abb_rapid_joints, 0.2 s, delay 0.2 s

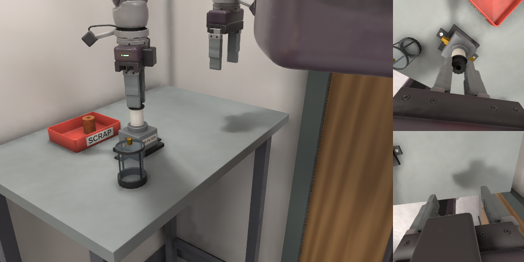R joints 37 29 38 109 0 4 -23, 291 -366 178, 0 0 -100, -24 -97 0, 80. L joints -43 71 17 49 0 43 -127, 439 -169 123, 0 0 -100, 17 -99 0, 25. Torso joints 927. Base. Camera 81 495 389, 28 -86 -42, -95 -32 1
T_ROB_R: MoveAbsJ [37.2,28.8,38.0,109.2,-0.4,4.1,-22.9], vmax, fine, tool0;
T_ROB_R: g_MoveTo 79.7;
T_ROB_L: MoveAbsJ [-43.3,71.1,17.0,48.8,0.1,43.2,-127.3], vmax, fine, tool0;
T_ROB_L: g_MoveTo 24.6;
Set_torso [926.7];
Set_base [0.0,0.0,0.0];

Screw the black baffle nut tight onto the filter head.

T_ROB_R: MoveAbsJ [37.1,28.9,38.0,109.1,-0.4,4.2,-22.8], vmax, fine, tool0;
T_ROB_L: MoveAbsJ [-43.2,71.5,16.7,48.4,0.1,43.7,-137.7], vmax, fine, tool0;
T_ROB_L: g_MoveTo 0.0;
